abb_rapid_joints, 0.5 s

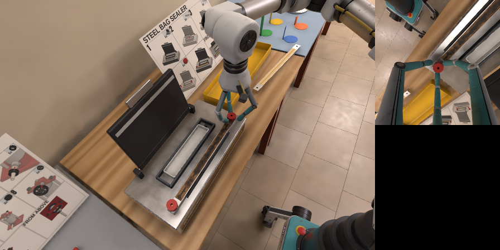R joints 107 45 -92 108 -80 94 -123, 469 -126 964, 0 0 -100, 99 10 0, 32, tips 0 -21 199, 18 13 199, -21 12 200. Torso joints 281. Base. Camera 322 304 1532, 38 -48 -79, -87 -47 -13
MoveAbsJ [107.4,45.4,-91.6,108.2,-80.1,94.0,-122.9], vmax, fine, tool0;
g_MoveTo 32.5;
Set_thumb [0.0,-21.5,198.9];
Set_index [17.5,13.0,198.8];
Set_middle [-21.4,12.2,200.0];
Set_torso [280.6];
Set_base [0.0,0.0,0.0];

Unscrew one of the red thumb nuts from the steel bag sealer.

MoveAbsJ [110.0,45.4,-95.0,108.0,-78.8,92.0,-53.4], vmax, fine, tool0;
g_MoveTo 41.8;
Set_thumb [0.0,-27.4,199.9];
Set_index [23.5,14.2,199.9];
Set_middle [-24.4,14.2,199.0];
Set_base [0.1,-0.2,0.0];
